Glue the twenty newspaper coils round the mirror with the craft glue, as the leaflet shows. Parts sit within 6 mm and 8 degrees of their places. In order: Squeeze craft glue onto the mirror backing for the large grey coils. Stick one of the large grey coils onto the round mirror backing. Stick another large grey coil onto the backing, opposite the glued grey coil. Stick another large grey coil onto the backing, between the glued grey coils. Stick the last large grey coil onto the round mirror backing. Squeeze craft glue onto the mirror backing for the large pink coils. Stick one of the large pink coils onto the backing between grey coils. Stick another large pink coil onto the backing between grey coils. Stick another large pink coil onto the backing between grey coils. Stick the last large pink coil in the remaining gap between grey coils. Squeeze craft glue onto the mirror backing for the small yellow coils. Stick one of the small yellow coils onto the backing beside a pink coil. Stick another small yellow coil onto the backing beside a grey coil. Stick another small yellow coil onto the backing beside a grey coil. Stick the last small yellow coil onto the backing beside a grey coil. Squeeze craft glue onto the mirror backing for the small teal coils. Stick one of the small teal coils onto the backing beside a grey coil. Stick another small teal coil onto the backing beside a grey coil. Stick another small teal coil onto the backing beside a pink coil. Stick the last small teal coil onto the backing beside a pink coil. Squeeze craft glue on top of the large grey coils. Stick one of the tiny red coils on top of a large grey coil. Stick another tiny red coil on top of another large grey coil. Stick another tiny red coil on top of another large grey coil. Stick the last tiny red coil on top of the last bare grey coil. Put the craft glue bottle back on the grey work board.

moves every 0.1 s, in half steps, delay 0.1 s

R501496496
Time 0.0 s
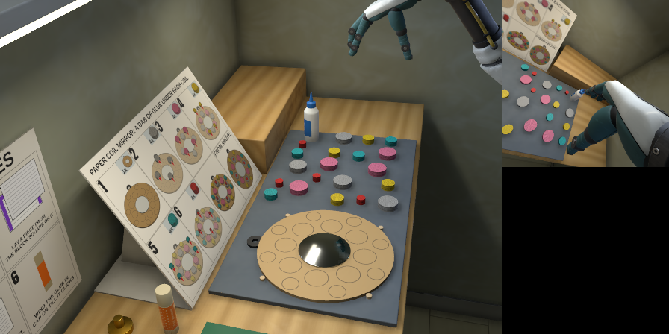C532 R563603522500600500410500543096t515488623i521606624m504606625r487607622l472604602e632613486

hold
Ri501500500r500489501l500498501
Ri502500500m501500500r500458494l502476507
Ri502500500m502500500r502437467l506446496
Rr503450448l507439468
Rl505462455
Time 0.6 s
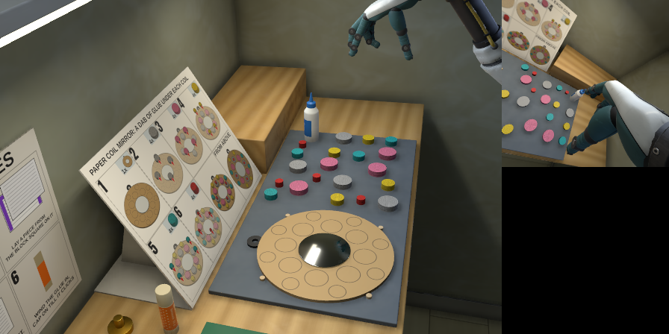C532 R563603521500600500410500543096t515488623i523605624m506606625r489543590l477549597e632613486

Rl501489465
Rl500500486
Rr500501495l501500495
R499502504497502503500l501501497
R497512514490506509500t500501500i500499500m500499500
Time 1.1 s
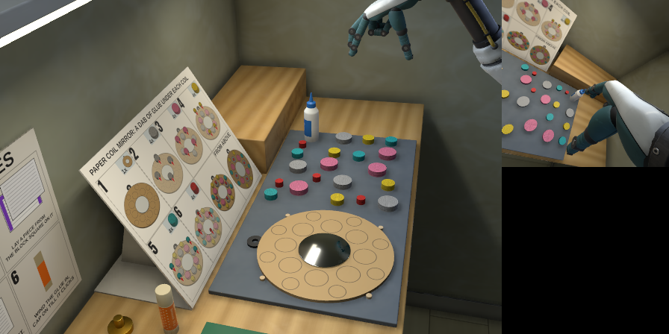C532 R563603522499600499410500544096t515488623i523606624m506606625r490540567l479538561e633613487

R496524526484510515500r500500499
R497532537479514522500i501498501
R494536543476516525500t500502501m500498500
R494536543475516527500t500503501i500497501m500499500
R493538542474516529500t500506502l500500499
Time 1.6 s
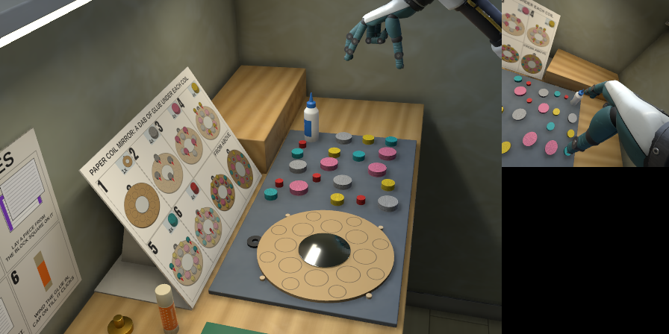C532 R561611530482597483416494554096t515490624i524603625m506604625r490540566l479539560e652609498

R490540543472516528500t500510502i500496501m500497500r500500498l500500498
R488540543472516528500t500505501i500499500m500498500r500500499l500500499
R487542544472518528500t500512502i500495502m500493501r500500498l500500499
R488542543475518527500t500499500i499500500m500498500r500500501l500500501
R489542541475518527500t500509501i500495501m500493500r500500499l500500499
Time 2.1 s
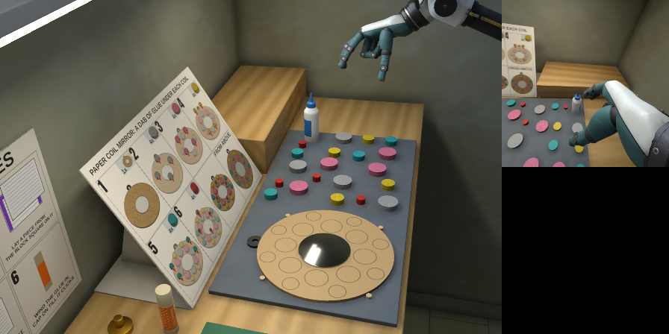C532 R558620540460586467425490565083t515501626i524598626m506600626r490540565l479539558e663606502

R488542538475518527500t500495498i500499499m501497500r500500501l500500501
R488544536473518526500t500496498m501497500
R485548533473516526500t500495498i500500499m500499500
R483548532475516527500t500499500i500501500m500498500
R480548529475518527500t500513501i500494501m500492500r500500499l500500499
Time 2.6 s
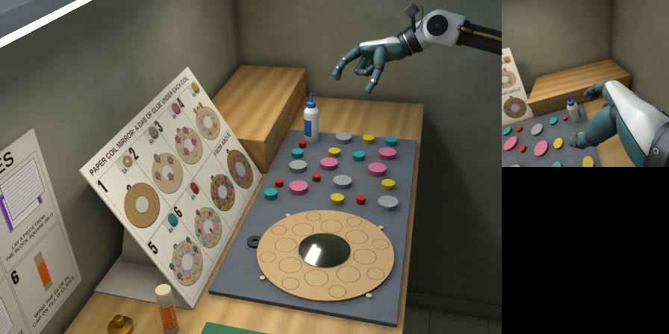C532 R554631549438566457437491577082t515499624i523596626m506595626r490540566l479539559e663606501

R479548526475518527500t500506501i500498500m500498500r499500500l501500500
R475546520476518525500t501515500i500493500m500494499r500500498l500500498
R473546513474516524500t500497499i500499499m500500499r500500501l500500501
R472538506476514523500t500496499i500498499m500499500l500500501
R474532501480514520500t499495499i500502499m500499500
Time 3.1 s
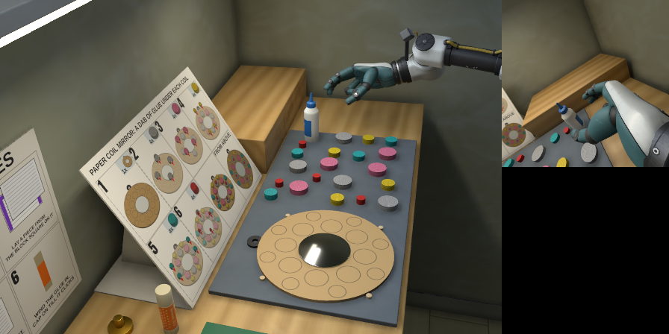C532 R547642555421541455449497586066t515508625i523590626m506589625r490540565l478539559e655609498

R474524494487510512500t500500499i500501500
R476518489t500509500i500497501m500495500r500500498l500500498
R481510488t500504500i500496500m500498500r500500499l501500500
R490504492t500498500i500497500m500501500r500500501
Rr500500501l500500501
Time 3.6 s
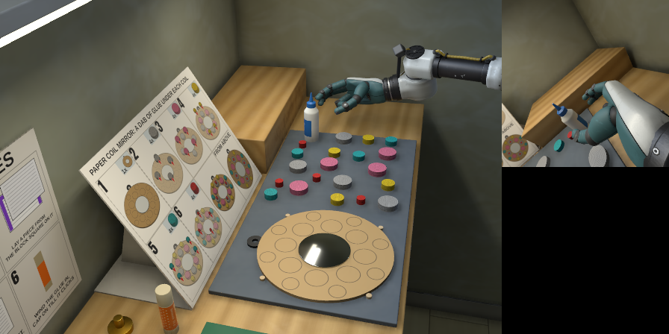C532 R541648554415531457454500589063t515510624i523588625m506586625r490540565l479539559e646609497

hold
hold
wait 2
R502492494
R502490494
R502492494
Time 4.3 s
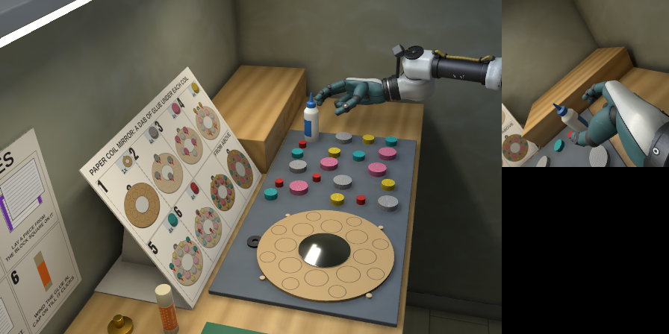C532 R541647553416531456454500589067t515506624i523588626m506588625r490540566l478539560e647610496

hold
hold
R500494496
R492498493
R485504488
R478508485
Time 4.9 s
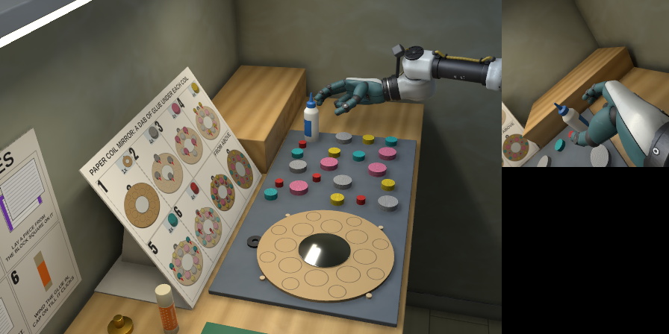C532 R541647553416531456454500589067t515506624i523588626m506588625r490540566l478539560e647610496

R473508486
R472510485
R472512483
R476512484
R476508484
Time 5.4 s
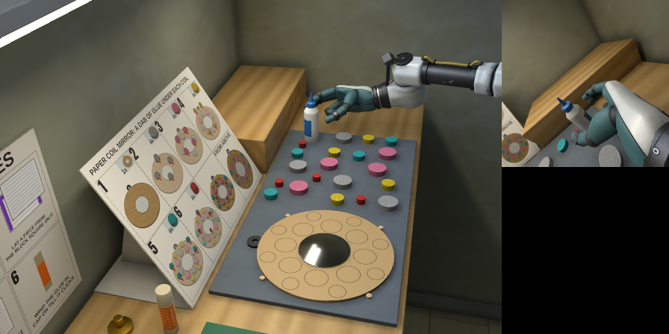C532 R533651549416531456454500589067t515506624i523588626m506588625r490540566l478539560e638610494

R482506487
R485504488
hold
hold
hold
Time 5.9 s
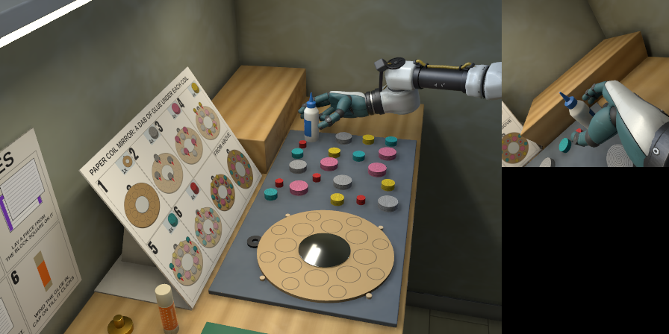C532 R530653548416531456454500589067t515506624i523588626m506588625r490540566l478539560e635609493

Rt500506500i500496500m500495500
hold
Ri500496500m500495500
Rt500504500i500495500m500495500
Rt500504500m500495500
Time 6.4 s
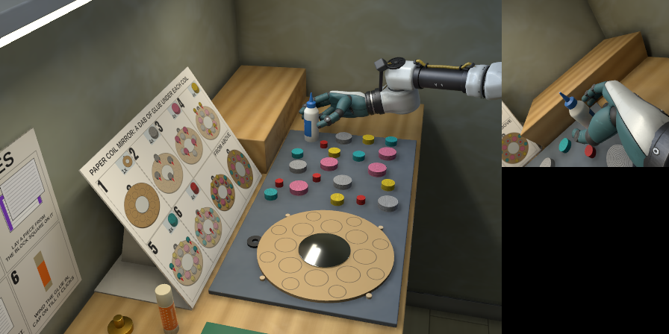C532 R530653548416531457454500589055t515512624i523583626m506582625r490540566l478539560e635609493

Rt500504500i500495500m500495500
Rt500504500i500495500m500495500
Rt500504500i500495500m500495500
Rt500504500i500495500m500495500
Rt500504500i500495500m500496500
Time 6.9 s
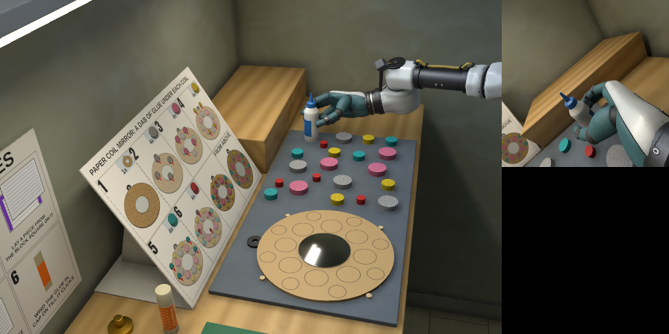C532 R530653548416531457454500589041t515518624i523575626m506574625r490540566l478539560e635609493

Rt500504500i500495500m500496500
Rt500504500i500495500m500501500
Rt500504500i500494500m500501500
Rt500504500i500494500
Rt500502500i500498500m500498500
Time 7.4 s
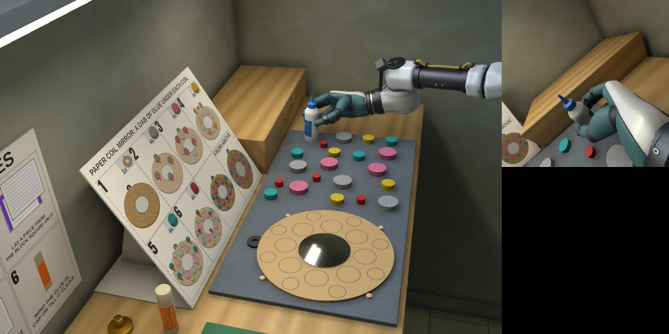C532 R530653548416531457454500589034t515522625i524569626m506573625r490540566l478539560e635609493

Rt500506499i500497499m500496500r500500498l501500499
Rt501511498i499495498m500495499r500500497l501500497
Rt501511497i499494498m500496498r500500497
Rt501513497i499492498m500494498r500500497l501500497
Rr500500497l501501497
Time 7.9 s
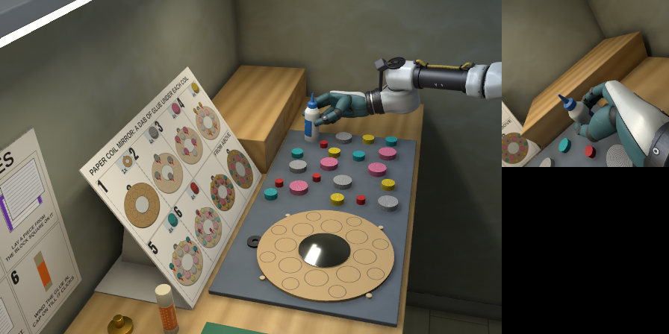C532 R530653548416531457454500589031t515524624i524569625m506570625r490540563l479539557e635609493

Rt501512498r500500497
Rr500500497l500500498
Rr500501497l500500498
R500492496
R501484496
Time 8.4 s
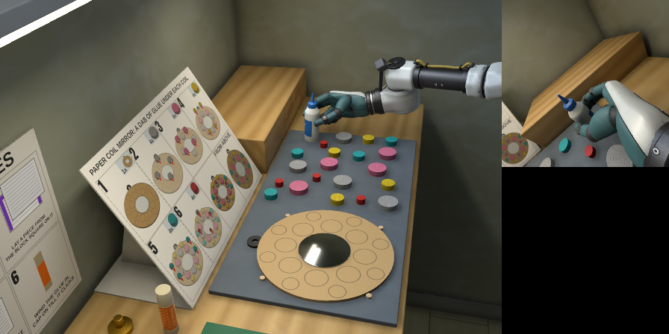C532 R530653548416531456454500589031t515523624i524568625m507570625r491541558l479540553e635609493

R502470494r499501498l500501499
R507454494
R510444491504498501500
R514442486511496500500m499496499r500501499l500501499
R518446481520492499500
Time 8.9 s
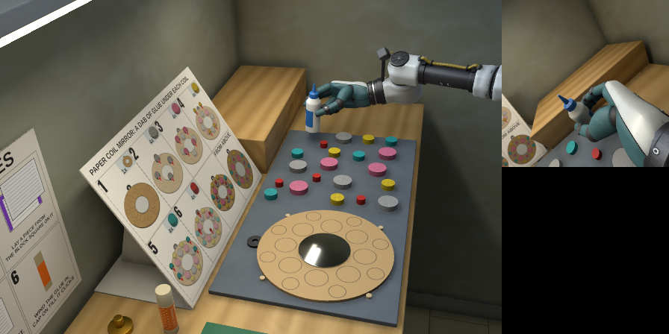C532 R532644547416533456453498588031t515523624i524568625m506570625r490542556l478541552e641612491

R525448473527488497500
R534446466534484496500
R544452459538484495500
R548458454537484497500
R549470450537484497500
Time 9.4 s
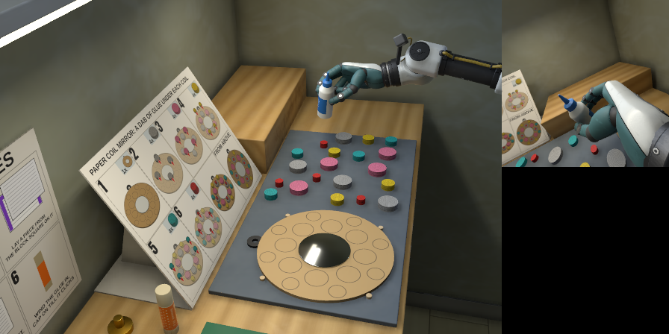C532 R541633539423548458443476579031t515523624i524568625m506570625r490542556l478542551e656615491

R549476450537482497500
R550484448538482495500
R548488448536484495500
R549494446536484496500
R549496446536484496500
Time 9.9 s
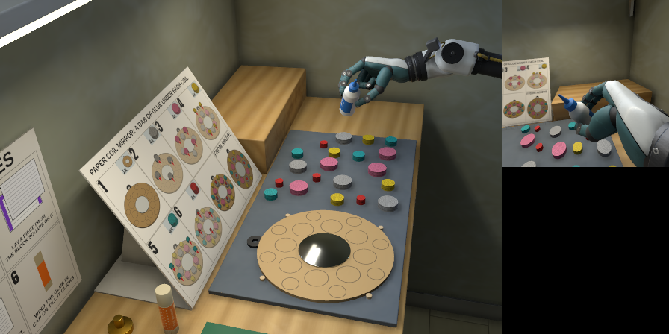C532 R553631528430563466432457560031t515523624i524568625m506570625r490542556l478542551e673613490

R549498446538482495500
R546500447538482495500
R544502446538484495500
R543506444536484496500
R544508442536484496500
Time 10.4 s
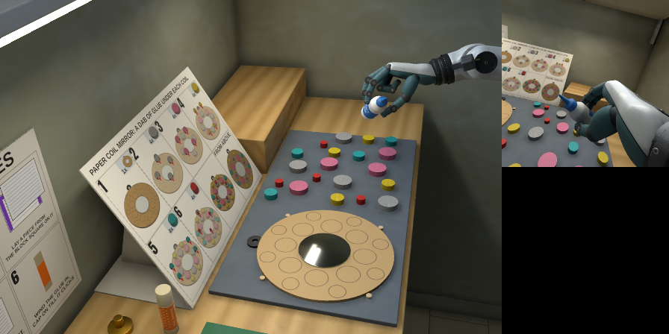C532 R564632517436573478425445537031t515523624i524568625m506570625r490542556l478542551e685610489

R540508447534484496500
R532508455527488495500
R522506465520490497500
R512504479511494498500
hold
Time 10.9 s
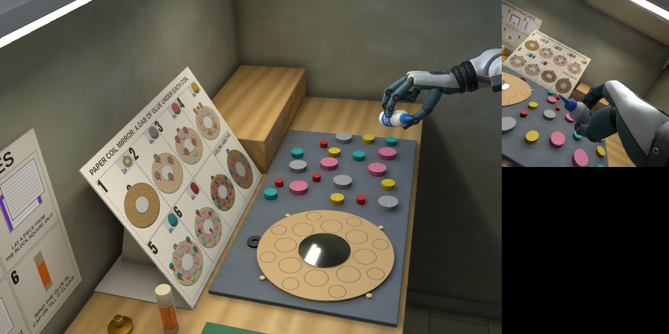C532 R572635506440579489420441514031t515523624i524568625m506570625r490542556l478542551e696607484

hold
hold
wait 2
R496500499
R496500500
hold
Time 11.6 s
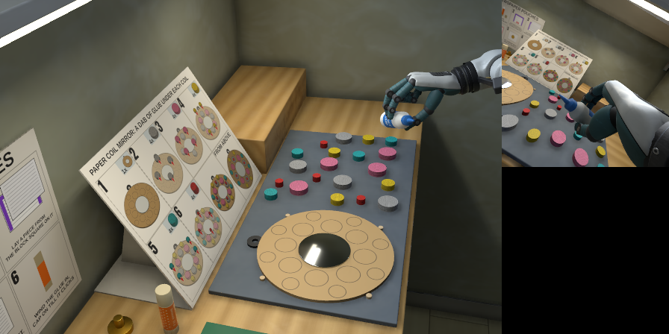C532 R572635506440579489420442514031t515523624i524568625m506570625r490542556l478542551e696607484

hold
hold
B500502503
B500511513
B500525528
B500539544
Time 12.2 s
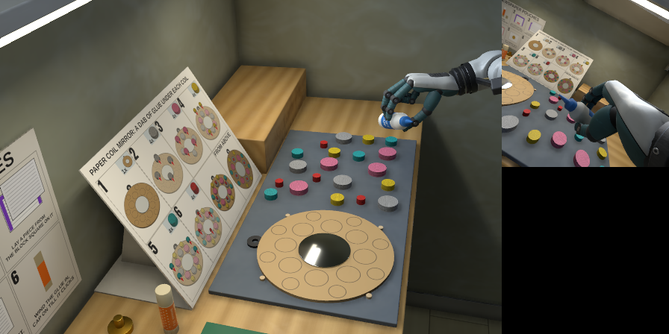C532 R569636503440579487420441512031t515523624i524568625m506570625r490542556l478542551e690608482

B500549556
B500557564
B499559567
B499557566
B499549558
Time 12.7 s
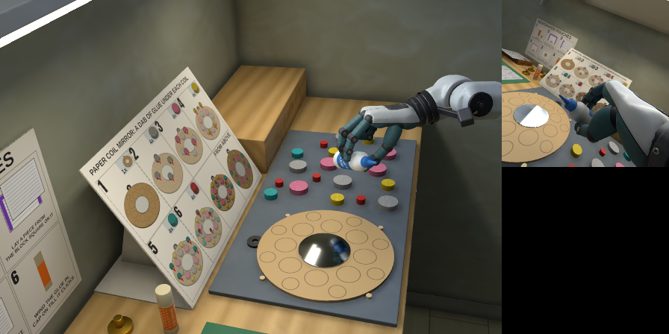C532 R537635457445580475419442494031t515523624i524568625m506570625r490542556l478542551e660608464

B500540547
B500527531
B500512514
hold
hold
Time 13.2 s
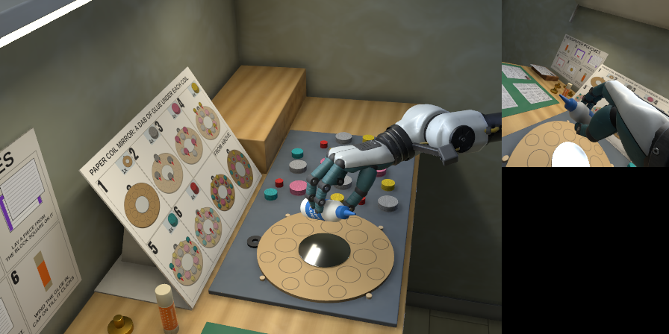C532 R525635430448580469420442484031t515523624i524568625m506570625r490542556l478542551e649607456

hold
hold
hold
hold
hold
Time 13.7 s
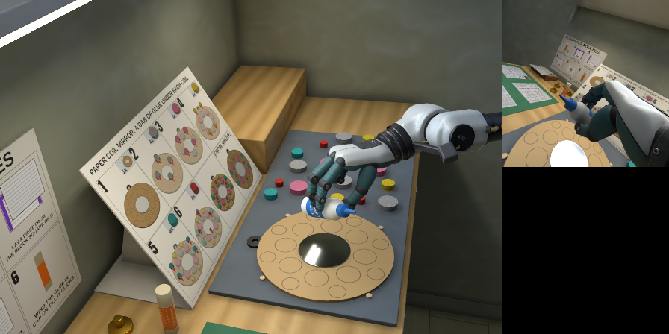C532 R525635431448579468420442484031t515523624i524568625m506570625r490542556l478542551e649608455

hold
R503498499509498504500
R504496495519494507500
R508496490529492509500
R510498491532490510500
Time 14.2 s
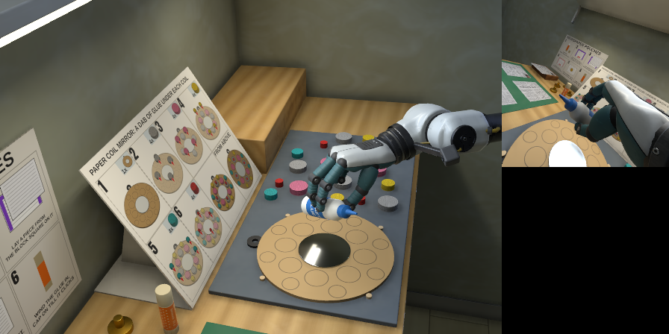C532 R526635431446580473423441478031t515523624i524568625m506570625r490542556l478542551e650608455

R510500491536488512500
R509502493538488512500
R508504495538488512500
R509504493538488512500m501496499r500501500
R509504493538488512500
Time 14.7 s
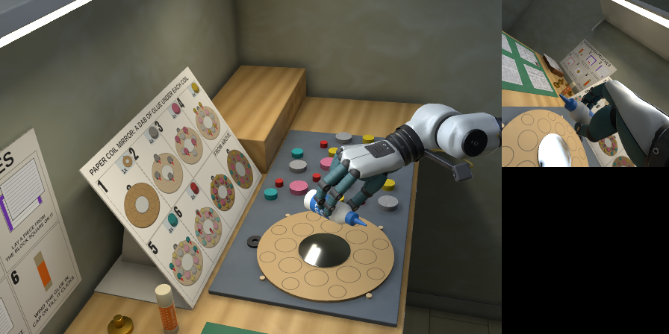C532 R528636430440580493432444453031t515523624i524568625m506570625r490542556l478542551e652609451

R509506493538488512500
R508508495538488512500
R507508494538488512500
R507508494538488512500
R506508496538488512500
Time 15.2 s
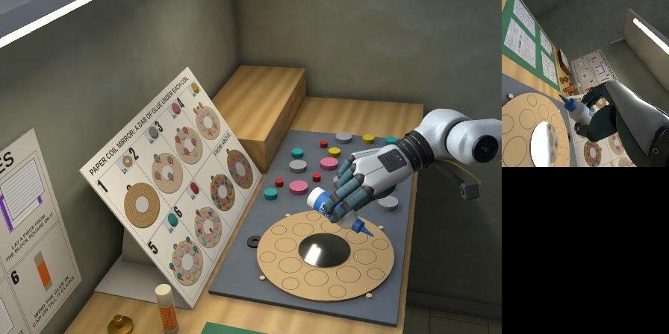C532 R530638430432573509442455432031t515523624i524568625m507570625r490543556l478542551e655611447

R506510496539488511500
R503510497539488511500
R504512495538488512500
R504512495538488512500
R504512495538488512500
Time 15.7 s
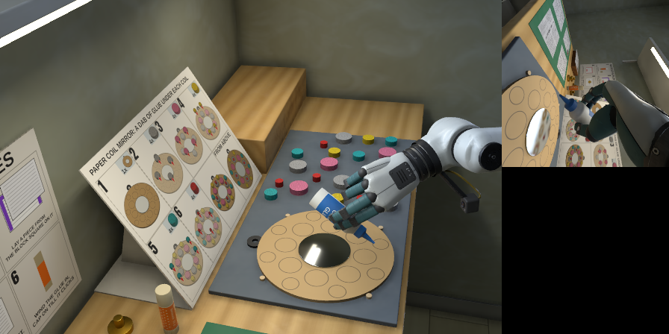C532 R531640430424560524453474415031t515523624i524568625m507570625r490543556l478542551e657614441

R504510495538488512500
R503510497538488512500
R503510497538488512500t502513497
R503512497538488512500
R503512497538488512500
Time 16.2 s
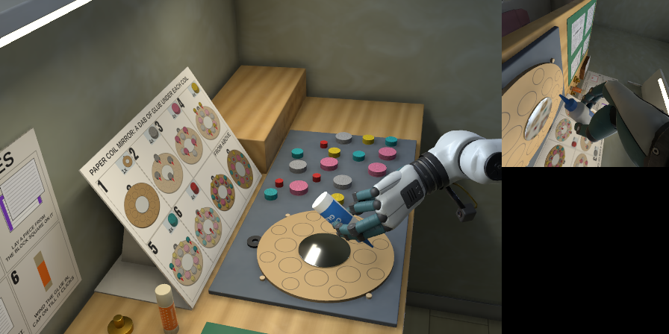C532 R532643430415540533465501407031t516524624i524568625m507570625r490543556l478542551e660616433

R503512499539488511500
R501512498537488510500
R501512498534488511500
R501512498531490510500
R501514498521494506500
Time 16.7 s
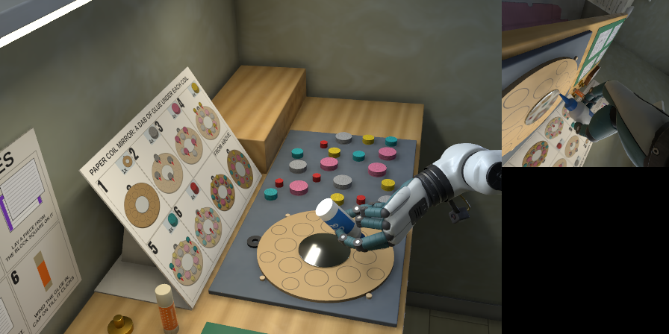C532 R533645430409523534472525407031t516524624i524568625m507570625r490543556l478542551e661617429

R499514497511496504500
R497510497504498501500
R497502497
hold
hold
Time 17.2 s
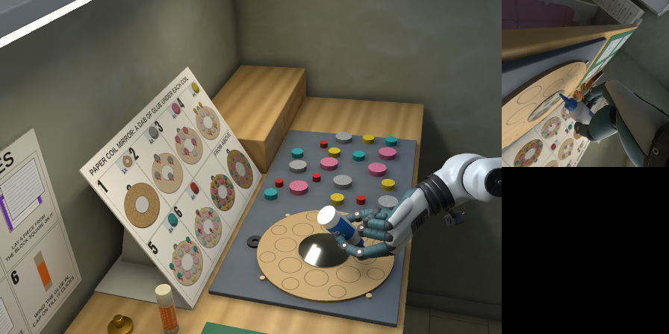C532 R533648430407517533474533409031t516524624i524568625m507570625r490543556l478542551e661618428

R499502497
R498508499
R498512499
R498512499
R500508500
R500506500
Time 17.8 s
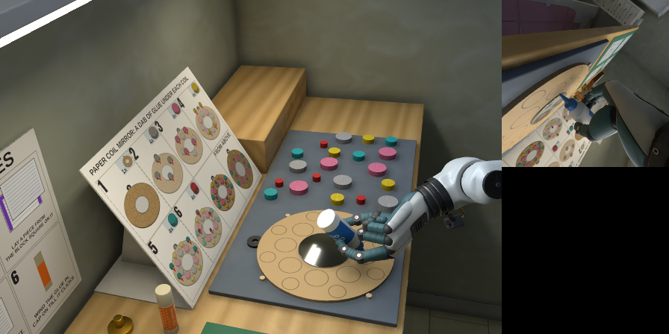C532 R533650430407517533474533409031t516524624i524568625m507570625r490543556l478542551e661618427

hold
R499502497
hold
hold
hold
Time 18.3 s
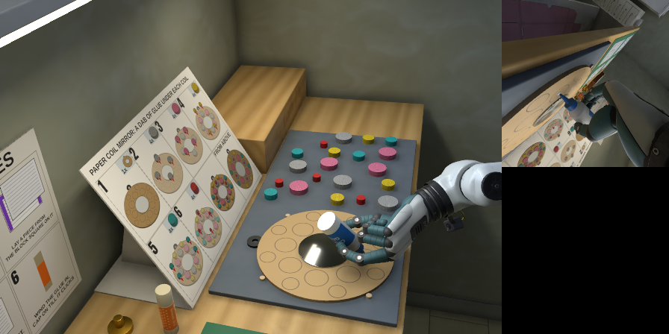C532 R533652430407517533474533409031t516524624i524568625m507570625r490543556l478542551e661618427

R496488499
R496476499
R493468506502502501500
R490468515502506501500
R482472530500508500500
R473478543500510500500
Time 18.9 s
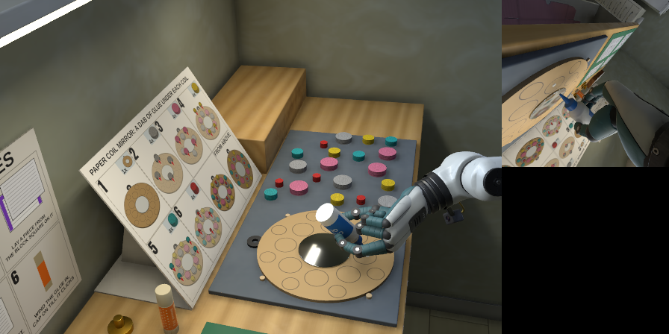C532 R532647432408516534473534410031t516524624i524568625m507570625r490543556l478542551e661618429

R469488554500512500500
R466496560500514500500
R467502558500514500500
R469504554502514501500
R472508551502514501500
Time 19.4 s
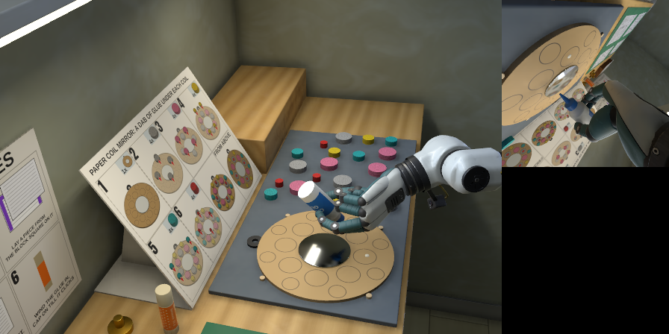C532 R524645446412517544463533413031t516524624i524568625m507570625r490543556l478542551e653617438

R477512543500512500500t500513497m500496500
R483518528500508500500
R490522515
R496522505
R498516499
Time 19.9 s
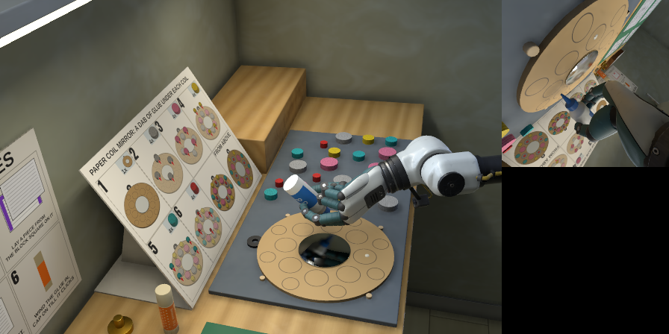C532 R520650455415516550457533416031t515524624i524568625m507570626r490543556l478542551e648619438

R499508497
hold
hold
hold
R497498497t502518495i498490497m499493497
R494500498t502521494i498488497m499491497
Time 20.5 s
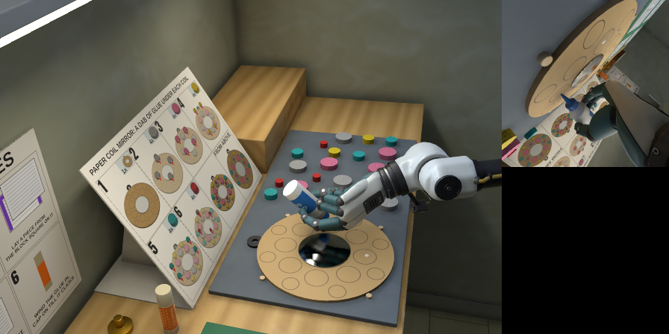C532 R520652455415516550457533416031t515524624i524568625m507570626r490543556l478542551e648619437

R494502498
R494500500
hold
hold
hold
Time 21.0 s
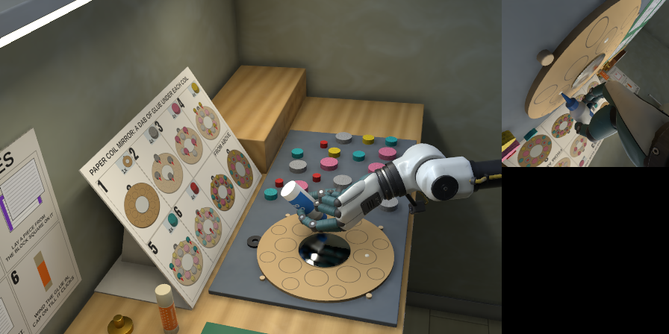C532 R519652455415516550457533416030t516524624i523568625m507570625r490543556l478542551e647619437

R501488498
R500480496
R492472493502498501500
R483472487502496501500
R472472479503492499500
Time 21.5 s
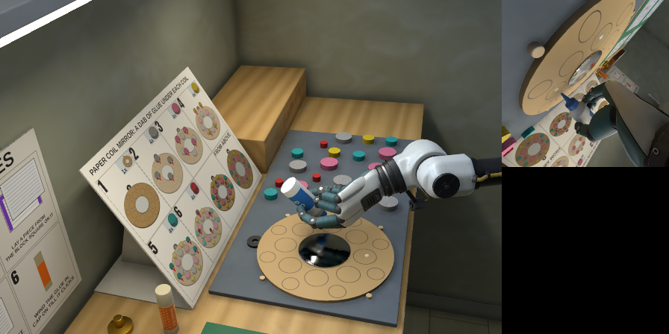C532 R518649454415516549458534416030t516525624i523568626m507570625r490543556l478542551e646619438

R459478472504490500500
R449484466504488500500
R444492462504486500500
R444498462504484500500
R445502464504486500500
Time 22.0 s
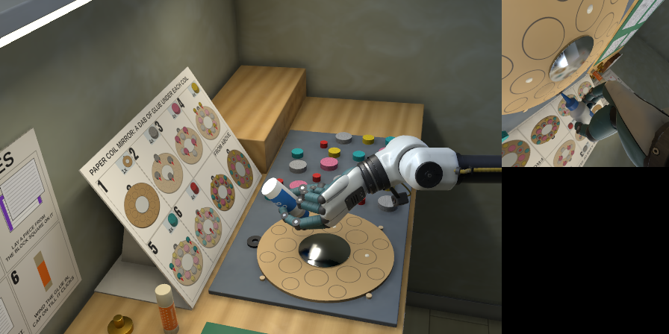C532 R509645448411515543465537414030t516525624i523568626m507570625r490543556l478542551e638622434

R452508469504486500500
R459512474504488501500
R471520480
R482524487502496501500
R492522493
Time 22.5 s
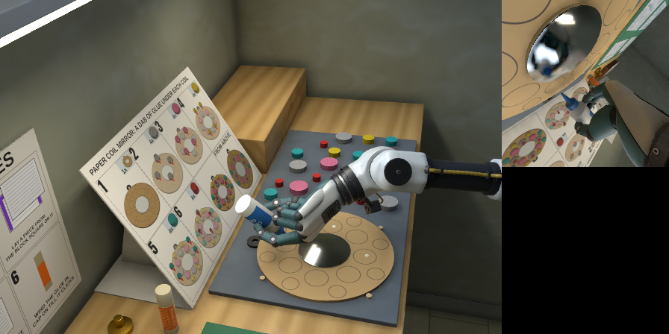C532 R497649441407513534473539412030t516525624i523568626m507570625r490543556l478542551e625625428

R499514497
R501508498
hold
hold
R501494498
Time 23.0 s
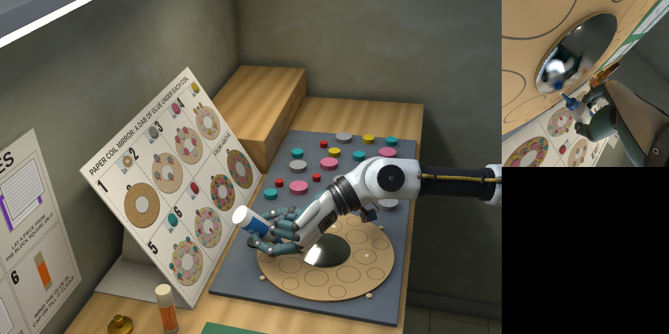C532 R496652440407513534474540412030t516525624i523568626m507570625r490543556l478542551e624625427

R501486498
R501476498
R505470491500498500500
R512470481500494500500
R520474465500490500500
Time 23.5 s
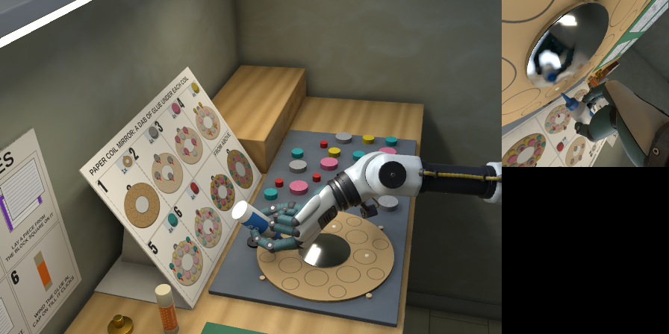C532 R497648439406513533475540412030t516525624i523568626m507570625r490543556l478542551e626625428

R522480453500486500500
R528486442500484500500
R532492439500482500500
R534496438500482500500
R534502440500482500500
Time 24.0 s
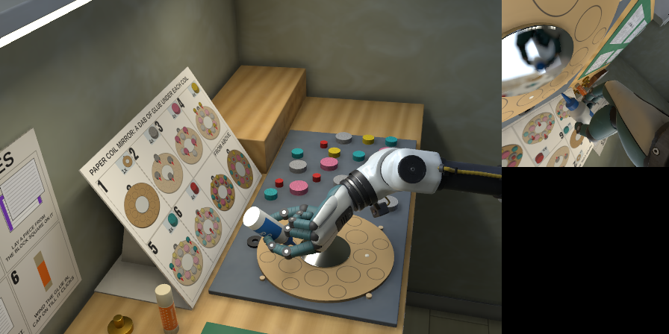C532 R503645427403513521486540409030t516525624i523568626m507570625r490543556l478542551e632626424

R530508445500484500500
R522512453500486500500
R515518467
R510522480500494500500
R504522489
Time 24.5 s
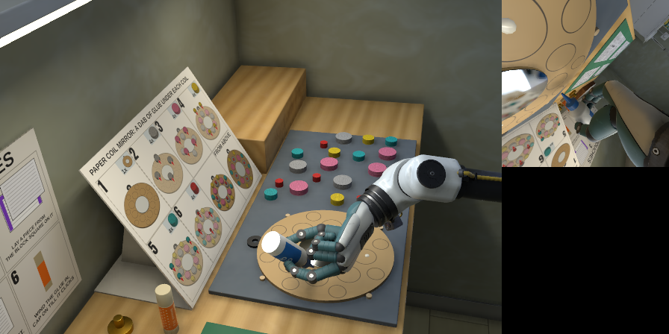C532 R509649416401513511495540408030t516525624i523568626m507570625r490543556l478542551e636627419

R502518494
Rt500520494m500491497
hold
hold
R499486497498502499500
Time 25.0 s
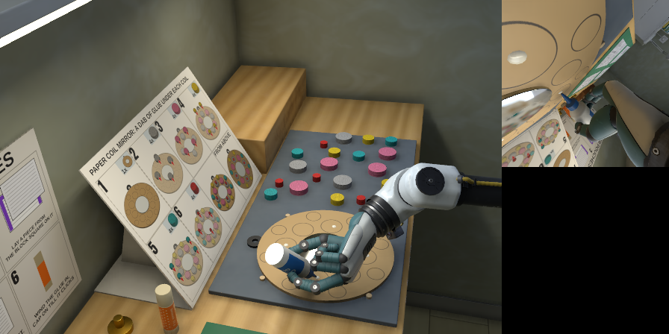C532 R510652415401513510496540408030t515525624i523568626m507570625r490543556l478542551e636627419

R497476497495502496500
R495474496486506491500
R495478496477510487500
R493482495468514482500
R493480495467514481500t502520494i499489497
